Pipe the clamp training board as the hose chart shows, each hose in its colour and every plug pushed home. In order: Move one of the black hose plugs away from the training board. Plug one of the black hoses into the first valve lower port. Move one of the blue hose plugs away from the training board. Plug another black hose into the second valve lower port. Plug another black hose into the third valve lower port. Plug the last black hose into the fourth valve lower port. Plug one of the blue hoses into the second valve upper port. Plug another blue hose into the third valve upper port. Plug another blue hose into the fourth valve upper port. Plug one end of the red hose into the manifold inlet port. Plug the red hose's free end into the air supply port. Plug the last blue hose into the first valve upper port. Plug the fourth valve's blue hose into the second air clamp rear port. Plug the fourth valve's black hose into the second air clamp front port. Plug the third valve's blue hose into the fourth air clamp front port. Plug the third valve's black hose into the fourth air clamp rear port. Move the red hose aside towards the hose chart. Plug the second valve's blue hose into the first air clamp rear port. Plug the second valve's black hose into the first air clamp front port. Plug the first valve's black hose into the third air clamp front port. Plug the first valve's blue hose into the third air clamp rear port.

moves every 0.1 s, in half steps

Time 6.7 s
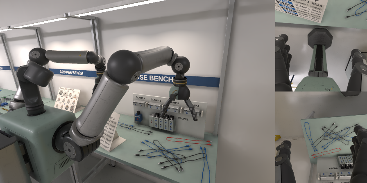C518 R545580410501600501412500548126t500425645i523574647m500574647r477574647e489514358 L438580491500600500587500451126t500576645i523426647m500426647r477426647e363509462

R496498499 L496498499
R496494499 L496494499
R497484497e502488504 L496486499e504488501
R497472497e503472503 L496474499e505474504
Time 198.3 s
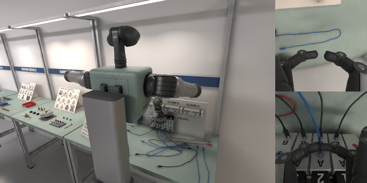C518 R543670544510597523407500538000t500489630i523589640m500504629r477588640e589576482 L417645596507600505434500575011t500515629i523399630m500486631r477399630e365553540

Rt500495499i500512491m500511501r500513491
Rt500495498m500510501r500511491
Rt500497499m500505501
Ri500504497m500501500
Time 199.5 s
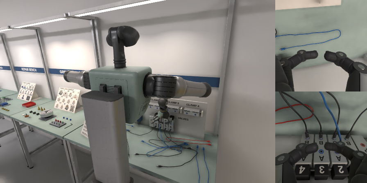C518 R553664530509597525407499537011t500485629i523602629m500513630r477602629e599573471 L417645596507600505434500575011t500515629i523399630m500486631r477399630e365553539

R575516437501500502500
R573518438
R572520440501500502500e543492411
R572524440e535490413
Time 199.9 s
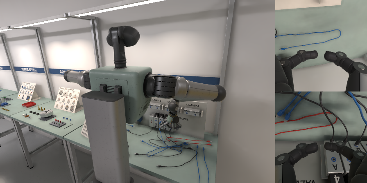C518 R569669517508596525407498537011t500485629i523602629m500513630r477602629e610572452 L417645596507600505434500575011t500515629i523399630m500486631r477399630e365553539

R573524442e528492414
R574526439e522492415
R573526442
R574526444
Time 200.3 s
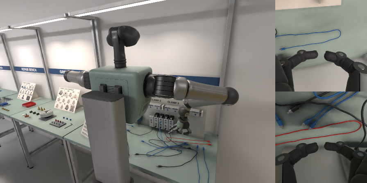C518 R585675505508596525407498536011t500485629i523602629m500513630r477602629e615570433 L417645596507600505434500575011t500515629i523399630m500486631r477399630e365553539

R577524445
R577518445501500502500
R577516445
R580516445501500502500
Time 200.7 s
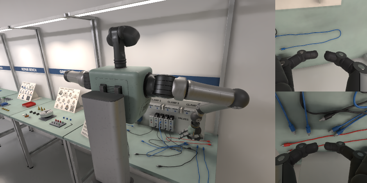C518 R602679493507596525407497536011t500485629i523602629m500513630r477602629e616567417 L417645596507600505434500575011t500515629i523399630m500486631r477399630e365553539

R574516448502498504500
R566516455
R554520461
R533524477e500500500
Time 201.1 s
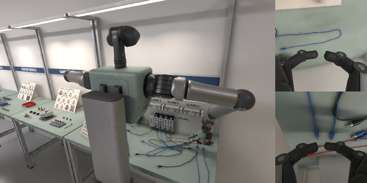C518 R616683484505596526407495536011t500485629i523602629m500513630r477602629e615565408 L417645596507600505434500575011t500515629i523399630m500486631r477399630e365553540

R514526488498500501500
R501514497
hold
R499498498
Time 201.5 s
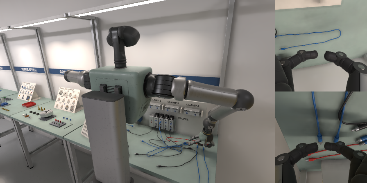C518 R616686483505597525407495535011t500485629i523602629m500513630r477602629e616566409 L417645596507600505434500575011t500515629i523399630m500486631r477399630e365553540

hold
R501500497
R499504498502492499500
R496510497500484500500
